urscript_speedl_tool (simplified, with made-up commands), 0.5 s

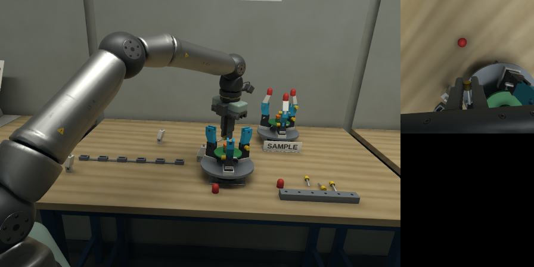R 97 360 908, -2 100 5, 70 5 -71, 13. Base. Camera 465, 1 37 93, 100 -3 0

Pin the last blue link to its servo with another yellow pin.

speedl(in_tool([-0.035, -0.011, -0.001, -0.07, -0.05, -0.33]), a=5)
rq_move(254)
set_base([0.000, 0.000, 0.000])
